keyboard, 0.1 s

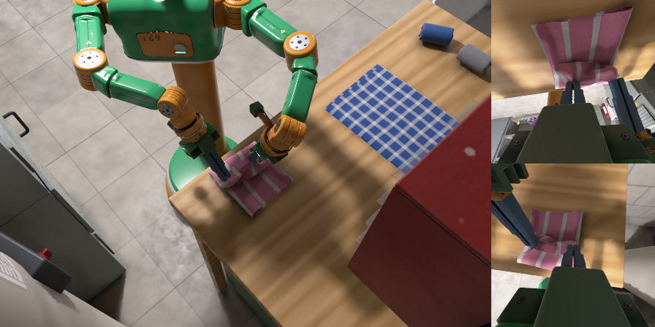R -85 947 494, 42 85 -33, -71 8 -70, 2. L -12 948 545, -32 91 27, -75 -7 -66, 3. Camera 1906, -3 87 48, 100 3 0

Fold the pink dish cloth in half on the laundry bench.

R> d2 f3 s2 L> d2 f1 s2 i1 x3
